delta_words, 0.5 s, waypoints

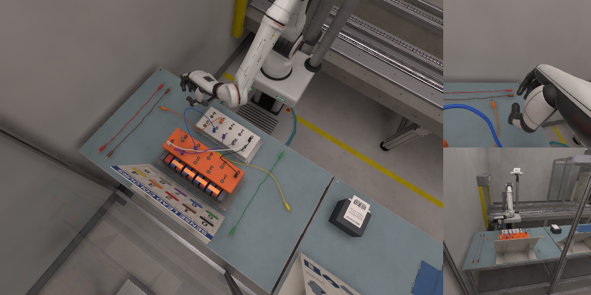R -112 974 612, -52 85 -1, -45 -26 85, 12, tips 24 43 154, 25 91 156, 9 62 105, -14 57 94, -31 55 84. Base. Camera 1113, 5 94 35, 100 -5 0

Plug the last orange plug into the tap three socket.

R left 108 down 105 away 2 tipnear 16 cw 15t500500500i500500500m500500500r500501500l500500500
